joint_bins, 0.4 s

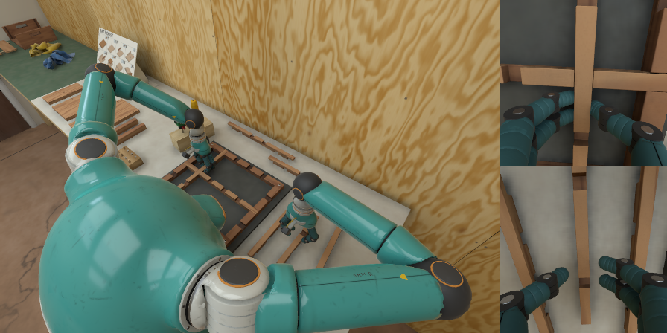R joints 78 68 -70 132 83 -84 -10, 343 -186 67, 0 0 -100, -1 100 0, 34, tips 0 -26 145, 12 25 147, -12 25 147. L joints 96 82 -103 122 -91 59 148, 377 282 30, -2 -4 -100, 1 100 -4, 12, tips 0 13 145, 12 -15 146, -12 -15 146. Torso joints 465. Base. Camera -32 -346 794, 50 46 -73, 65 -76 -3

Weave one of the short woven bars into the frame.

128 128 128 128 128 128 128 69 128 128 128 128 128 128 128 128 128 127 128 128 129 126 127 130 1 128 128 128 128 128 128 128 128 128 128 128 128 128
